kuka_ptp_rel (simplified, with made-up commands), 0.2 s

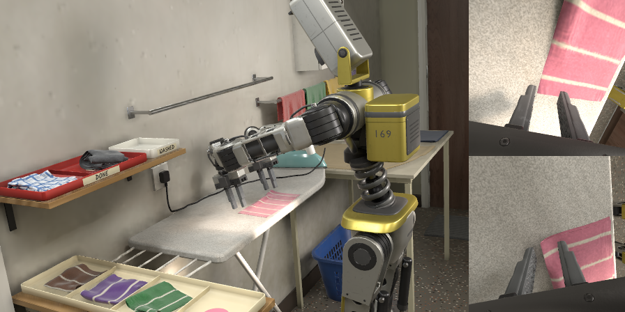R joints 63 31 -69 71 76 -101 -53, 474 -206 909, -28 0 -96, -96 0 28, 30. L joints 71 4 -82 54 83 -94 -40, 475 16 911, -28 0 -96, -96 -1 28, 30. Torso joints 490. Base. Camera -522 1469 1513, 55 -80 -24, -83 -54 -10

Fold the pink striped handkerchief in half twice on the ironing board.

R: GRIP(32.4)
L: GRIP(32.4)
